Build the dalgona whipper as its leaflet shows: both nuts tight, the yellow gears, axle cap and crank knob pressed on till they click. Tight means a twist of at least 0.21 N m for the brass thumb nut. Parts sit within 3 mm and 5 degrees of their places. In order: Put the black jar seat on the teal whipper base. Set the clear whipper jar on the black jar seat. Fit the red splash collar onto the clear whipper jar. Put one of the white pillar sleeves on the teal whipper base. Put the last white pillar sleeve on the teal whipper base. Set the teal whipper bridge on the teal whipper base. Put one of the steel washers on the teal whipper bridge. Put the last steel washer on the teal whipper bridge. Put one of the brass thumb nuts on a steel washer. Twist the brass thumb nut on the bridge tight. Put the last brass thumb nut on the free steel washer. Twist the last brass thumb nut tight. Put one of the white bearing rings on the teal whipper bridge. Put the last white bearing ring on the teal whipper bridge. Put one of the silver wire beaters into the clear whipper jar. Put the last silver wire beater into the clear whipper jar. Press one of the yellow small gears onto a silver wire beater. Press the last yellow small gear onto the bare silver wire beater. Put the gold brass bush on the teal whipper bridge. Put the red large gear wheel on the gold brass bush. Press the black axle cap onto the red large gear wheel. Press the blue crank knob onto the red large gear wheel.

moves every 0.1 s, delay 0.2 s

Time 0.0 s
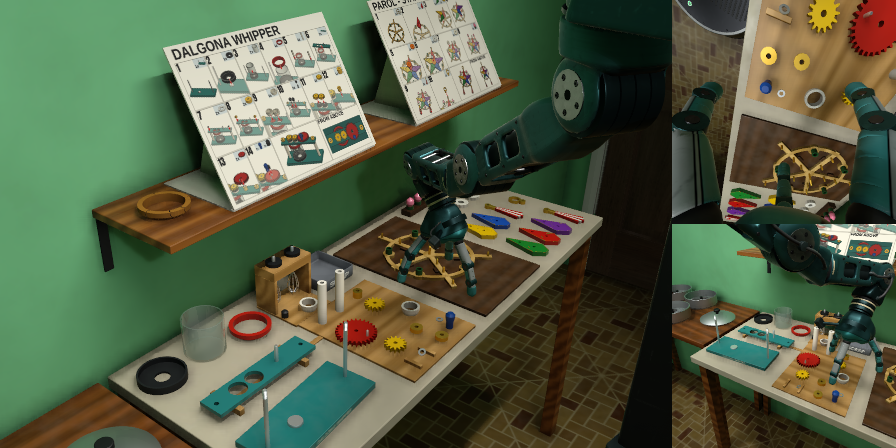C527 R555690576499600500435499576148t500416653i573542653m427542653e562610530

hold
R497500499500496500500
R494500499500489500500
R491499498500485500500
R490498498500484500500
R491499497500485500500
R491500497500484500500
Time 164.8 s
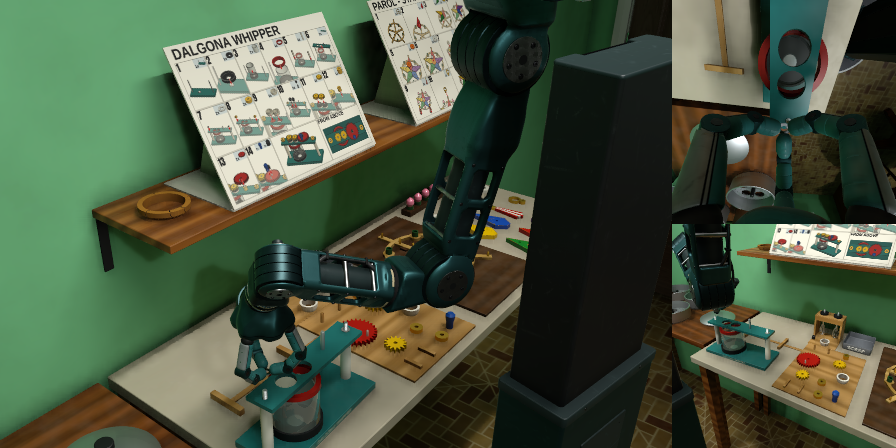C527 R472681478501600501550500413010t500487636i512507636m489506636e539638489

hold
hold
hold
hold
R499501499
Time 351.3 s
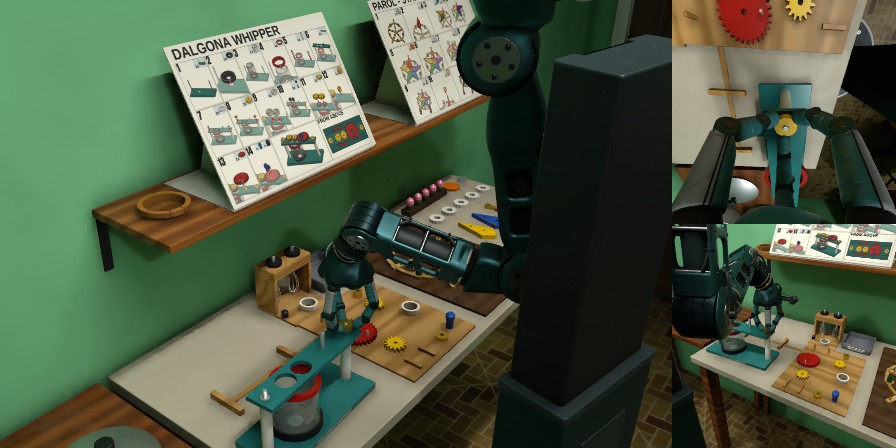C527 R504685525501600500535500406022t500484652i517510652m481511652e574638492

R500500500500519500500t500509496i487493494m513492494
R500500500500519500500t500507497i489494495m511494495
R500500500500519500500t500508496i488493494m512493494
R500500500500519500500t500507497i489494495m511494495
R500500500500519500500t500508497
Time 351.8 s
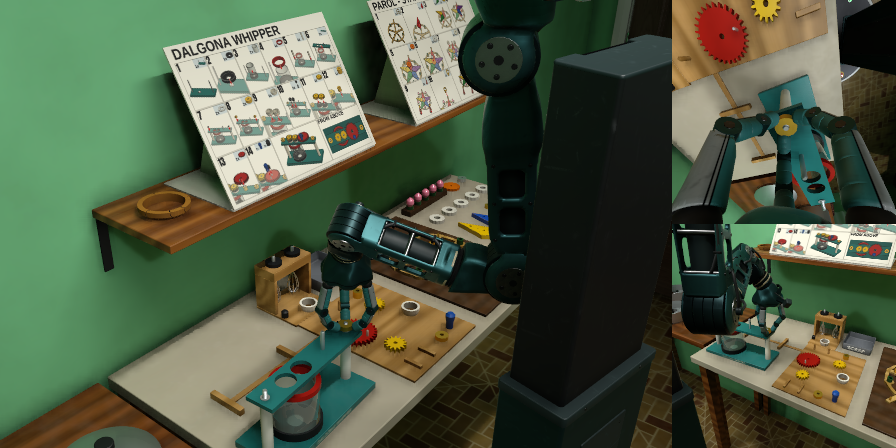C527 R505685525501600499500499400022t500484652i517510652m481511652e568639494

R500499499500518499500t500509496i487493494m513492494
R499499499500518499500t500508496i488494494m511493495
R499500499500518500500t500509495i487493493m513492494
R499499499500511500500t500511495i485492492m514492493
Ri484492492m515491493
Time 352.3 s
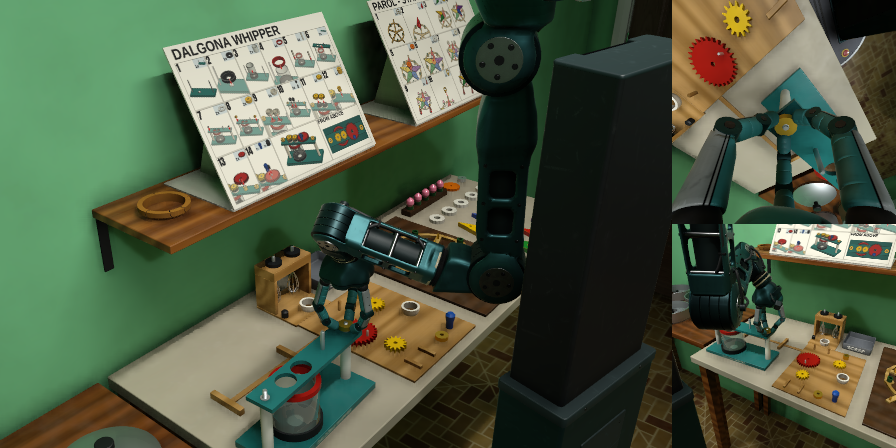C527 R505685525501600500466500406022t500484652i518510652m481511652e562639495

R499499500t500511495
hold
Rt500509496i488494494m511493495
Rt500503498i496498498m504498498
Rt500499500i501500500m499500500
Rt500499500
Rt500498500i501501500m499501500
Rt500498500i501501500m498501500
Rt500493500i504503500m495503500
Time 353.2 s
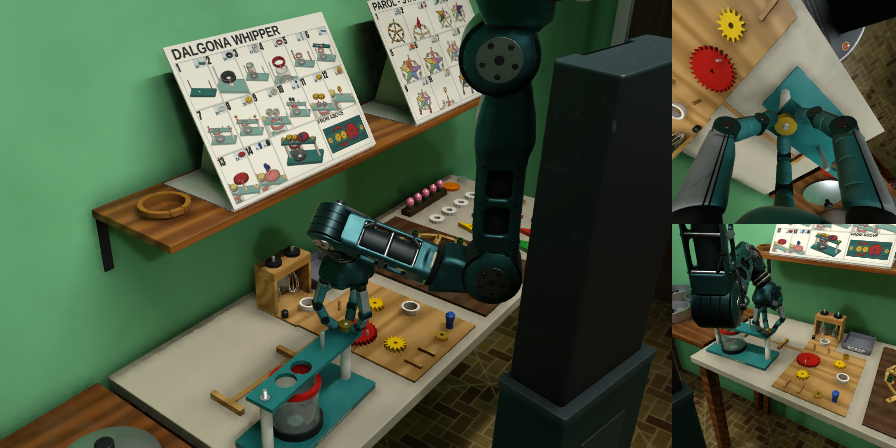C527 R505685525501600499463500407026t500482652i520511652m480512652e561640495

Rt500492500m496502500
Rm498501500
Ri501500500m501500500
R500500500500499500500
R499501500500492500500
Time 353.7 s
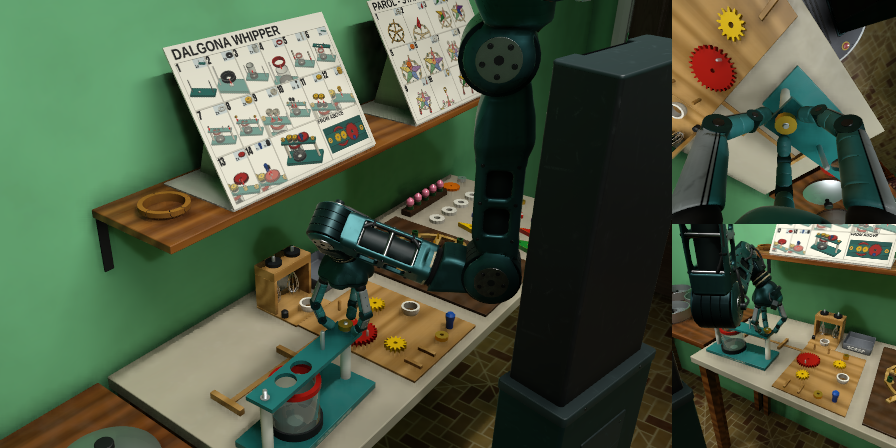C527 R505685525501600499463500407038t500474652i523514652m476514652e561640495

R499501500500484500500
R500500500500476500500
R500499501500470500500
R500500501500467500500
R501500500500467501500
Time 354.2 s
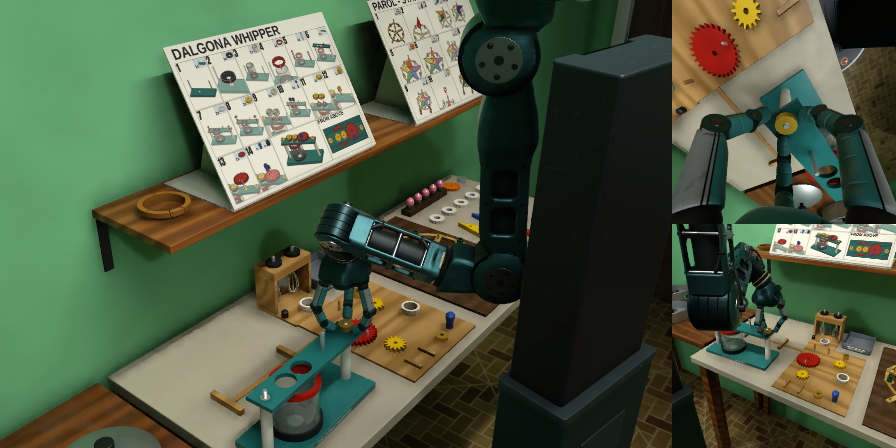C527 R504685525501600500497500400037t500473652i523514652m477513652e567639494

R501500500500467501500
R500500500500467501500
R500500500500467500500
R500500500500470500500
R500499500500481501500
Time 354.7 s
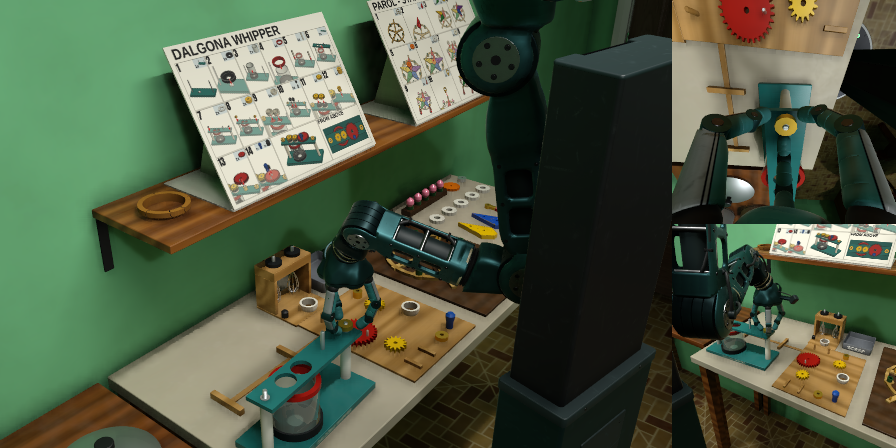C527 R504685525502600500556499417037t500473652i523514652m477513652e576637490

hold
R500500500500499500500
Rt500502500i498499500m502499500
Rt500504500i496498500m504498500
Rt500504500i496498500
Rt500504500i496497500m504498500
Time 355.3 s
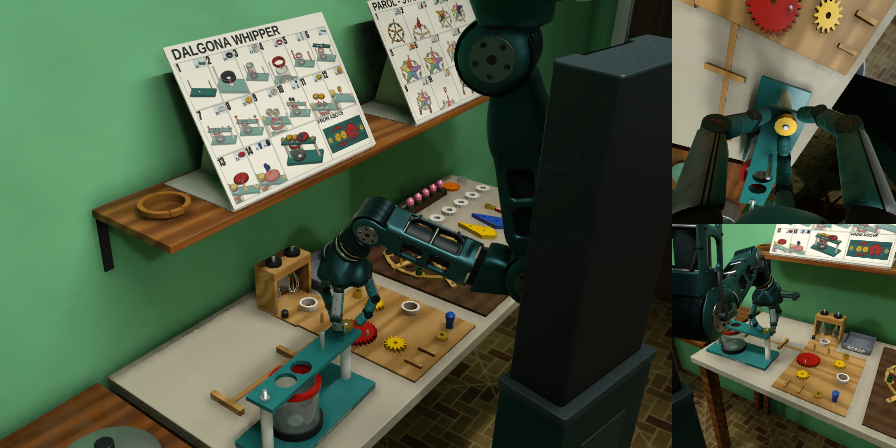C527 R504685525501600500569500428033t500475652i522513652m478512652e577637488

Rt500504500i496497500m504498500
Rt500504500i496497500m499500500
Rt500504500i495497500
Rt500504501i500500499
Rt500504500i500500499
